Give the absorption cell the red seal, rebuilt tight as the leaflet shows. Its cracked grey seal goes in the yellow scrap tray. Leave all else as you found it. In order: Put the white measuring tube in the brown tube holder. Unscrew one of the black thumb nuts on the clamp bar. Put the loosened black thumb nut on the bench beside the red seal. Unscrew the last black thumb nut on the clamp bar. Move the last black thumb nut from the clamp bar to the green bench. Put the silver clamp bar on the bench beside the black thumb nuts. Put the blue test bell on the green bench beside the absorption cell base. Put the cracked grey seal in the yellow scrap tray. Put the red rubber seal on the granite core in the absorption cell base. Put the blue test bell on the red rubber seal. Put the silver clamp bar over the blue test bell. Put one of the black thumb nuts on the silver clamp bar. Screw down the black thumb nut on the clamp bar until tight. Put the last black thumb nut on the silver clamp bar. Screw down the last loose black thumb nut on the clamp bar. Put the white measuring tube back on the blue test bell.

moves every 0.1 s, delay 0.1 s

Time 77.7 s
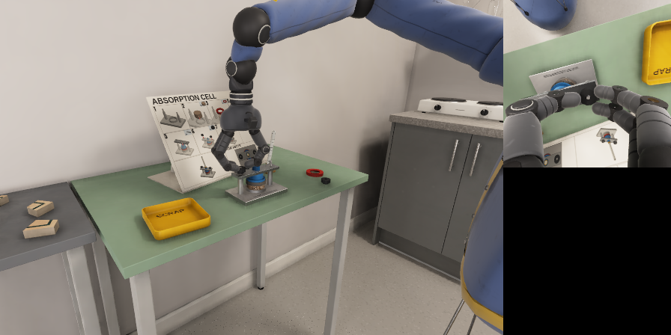C519 R494569443500600500410500457018t500479658i515520660m485519660e582450498

R499499499500448500500m500492496e500484489
R500499499500448500500
R500499499500448500500t500508497i500491496
R500499499500448500500t500508496i500490495m500491495e499486489
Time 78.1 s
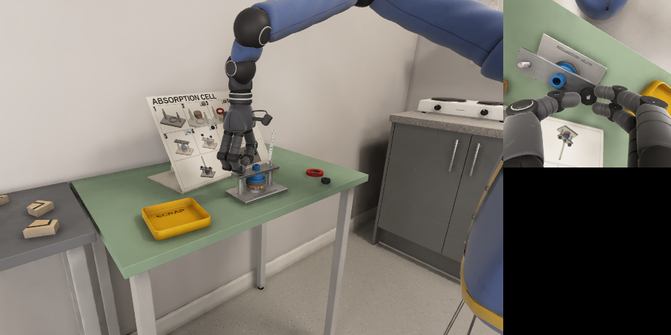C519 R493569443500600500463500407018t500479658i515520661m485519661e582443494

R500499499500448500500
R500499499501448500500t500509496i500489495m500490495
R500499499501448500500e499484486
R500499499500449500500t500510495i500488494m500489495
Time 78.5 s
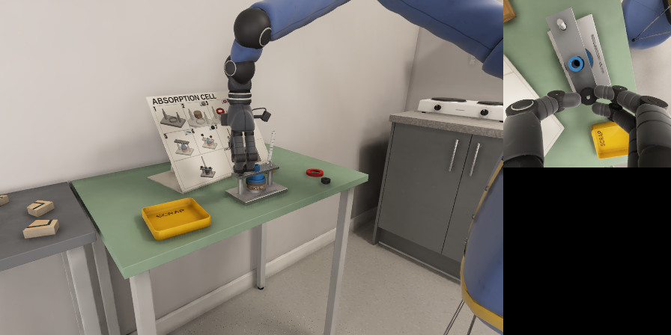C519 R493569443500600500537500407018t500479658i515520661m485519661e582436489

R500499499500449500500e499484486
R500499499500449500500t500511494m500488494
R500499499500448500500e498484483
R500499499500448500500t500512494i500486493m500487494
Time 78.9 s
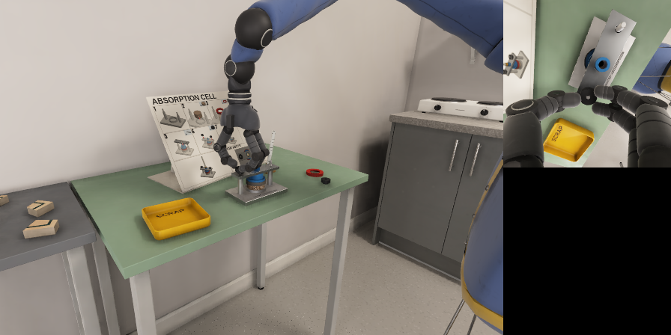C519 R492569443500600500590500456018t500479658i515520661m485519661e582429482

R500499499500448500500
R500499499500446500500t500513494m500486493e498484480
R500499499501445501500
R500499499501446501500t500514493i500485492
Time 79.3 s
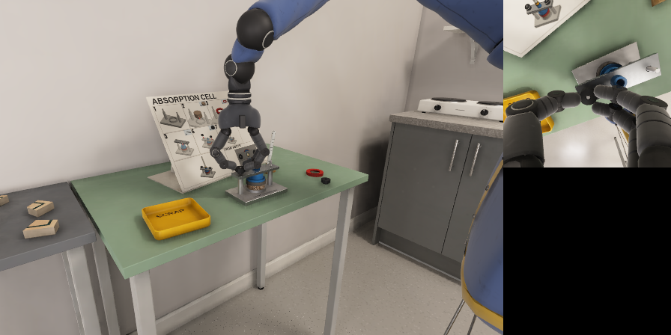C519 R493569442500600500595500530018t500479658i515520661m485519661e582422475

R500499499500446500500t500515492m500486492e497486478
R500499500500446500500i500484491m500485492
R500500499500446500500
R500500499501446500500e495487475
